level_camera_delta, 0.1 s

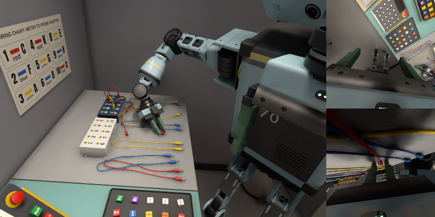R 29 572 717, 53 64 -56, 73 0 68, 22. L 151 171 147, -1 100 0, -63 -1 78, 110. Base. Camera 587, 4 53 85, 100 -7 0

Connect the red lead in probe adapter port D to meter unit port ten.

R500502500 L500500500 B500500500
